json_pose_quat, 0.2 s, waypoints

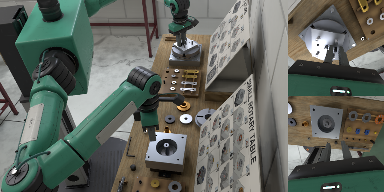R 377 -421 204, 0 0 -100, 3 -100 0, 30. L 555 232 99, 0 0 -100, -87 -50 0, 16. Base. Camera 410 -1024 906, -5 74 -67, 99 -4 -12
{"right": {"position": [0.377, -0.421, 0.204], "rotation": [0.000, 1.000, 0.015, -0.001], "gripper": 0.030}, "left": {"position": [0.555, 0.232, 0.099], "rotation": [0.000, 0.865, -0.501, 0.001], "gripper": 0.016}, "base": [0.000, 0.000, 0.000]}

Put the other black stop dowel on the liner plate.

{"left": {"position": [0.555, 0.230, 0.114]}}
